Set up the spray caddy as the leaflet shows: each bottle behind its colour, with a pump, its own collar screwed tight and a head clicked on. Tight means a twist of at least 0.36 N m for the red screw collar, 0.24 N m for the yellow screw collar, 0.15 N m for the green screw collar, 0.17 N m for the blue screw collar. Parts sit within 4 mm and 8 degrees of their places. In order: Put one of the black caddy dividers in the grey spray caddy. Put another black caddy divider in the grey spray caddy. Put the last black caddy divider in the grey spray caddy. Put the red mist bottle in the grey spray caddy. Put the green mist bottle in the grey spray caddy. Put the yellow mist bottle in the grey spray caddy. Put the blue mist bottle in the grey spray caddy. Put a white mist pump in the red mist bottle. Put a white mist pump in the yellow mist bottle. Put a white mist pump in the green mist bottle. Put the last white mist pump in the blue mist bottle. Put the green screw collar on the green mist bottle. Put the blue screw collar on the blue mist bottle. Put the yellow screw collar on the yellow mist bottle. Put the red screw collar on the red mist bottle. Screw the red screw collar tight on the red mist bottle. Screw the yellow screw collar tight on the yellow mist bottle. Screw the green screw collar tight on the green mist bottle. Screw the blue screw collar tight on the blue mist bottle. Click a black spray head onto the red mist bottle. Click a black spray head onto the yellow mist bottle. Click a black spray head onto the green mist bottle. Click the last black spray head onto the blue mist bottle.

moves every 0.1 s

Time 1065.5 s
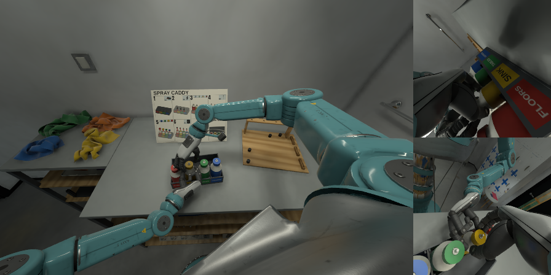C545 R483621334501600500422501437043t515518624i524575625m507576625e566555337 L483630334486507599401501486016t506474623i514431625m507456563e414589248 E468545

Lm500499500
Lt509495500i502507499m500500501
R500500501 Lt508487498i503514497
R499500501 Lt509478494i504523493
Rt500505500i500495500m500495500 Lt509477493i504524492
R499500501500502500500 Lt509480494i504521493m500500499
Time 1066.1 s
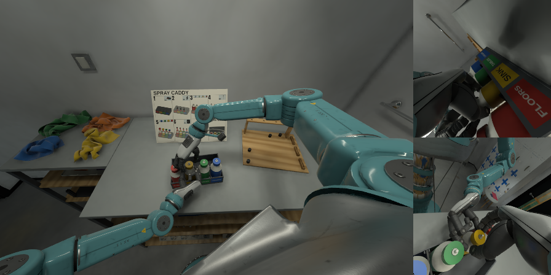C545 R482621334501600500422501437041t515518624i524574625m507575625e565555337 L483630334486507599401501486016t508474623i514431625m507455564e414589248 E468545

R500500501500503500500i500495500 Lt509482496i504519495
R500500501500503500500t500504500i500495500m500495500 Lt508484496i503517495
R500501502500503500500i500495500m500495500 Lt508485497
R500501502500504500500t500503500i500495500m500495500 Lt508487497i503514496
R500501501500513500500t500504500i500495500m500495500 Lt508489498i502513497
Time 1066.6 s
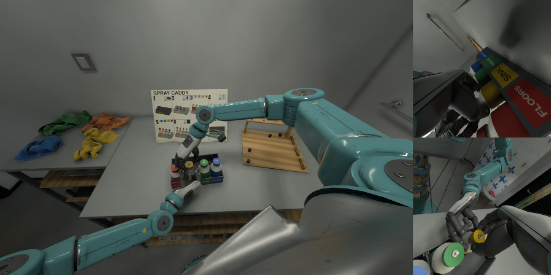C545 R482621334501600500418501442028t515524624i524567626m507567625e567555336 L483630334486507599401501486016t508474623i514431625m507455563e414589248 E468545

R500501501500527500500t500501500i499500500m499500500e516491498 Li502512497
R501501502500536500500t501506499i499497499m499497499 Lt508488498i503514497
R501501502500538500500t502513497i499494498m499494497
R500501501500536501500t502517495i499490497m500490496e513503495
R500501501500536501500
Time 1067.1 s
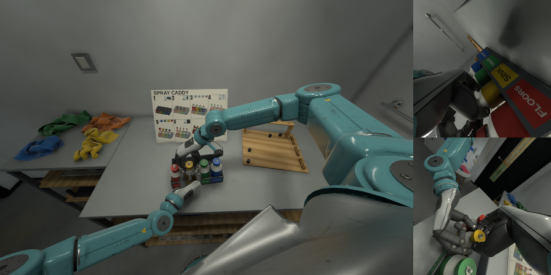C545 R482621334501600500400501498025t515526624i524566625m506567625e575552335 L483630334486507599401501486016t508475623i514431625m507455563e414589248 E468545

R501501501500539500500t502517496i498490498m500490497 Lt508489498i502513497
R500501501500542500500t502516496 Lt508490498i502511497
R500501501501545500500i498490497
R500501501501549500500 Lt508491499
R500501501500551500500e465521503 Lt508489498i502512497
